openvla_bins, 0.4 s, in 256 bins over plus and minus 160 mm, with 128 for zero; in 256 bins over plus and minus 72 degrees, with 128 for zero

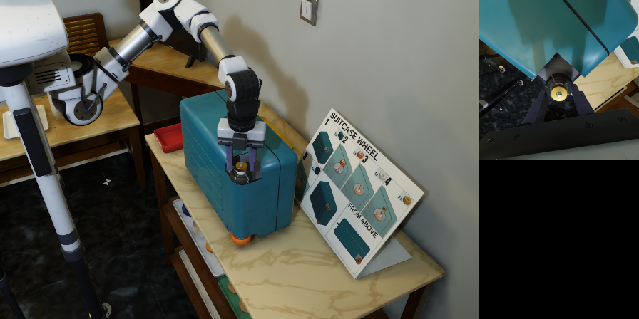R 5 12 1138, -1 78 62, 99 9 -10, 44. Base. Camera 1006, 0 -78 -62

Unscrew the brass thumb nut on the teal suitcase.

128 128 128 128 147 143 103 128 128 128
